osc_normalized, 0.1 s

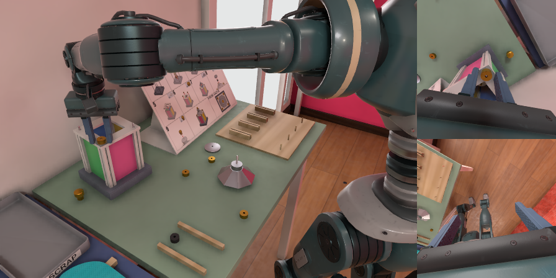R 357 -215 384, 0 0 -100, 0 -100 0, 110. L 240 660 174, 0 0 -100, 7 100 0, 32. Base. Camera -458 493 614, 82 -12 -55, -15 -99 0

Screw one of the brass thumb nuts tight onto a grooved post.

[0.000, 0.000, 0.000, 0.000, 0.000, 0.000, -1.00, 0.000, 0.000, 0.000, 0.000, -0.001, 0.017, 0.42, 0.000, 0.000, 0.000]
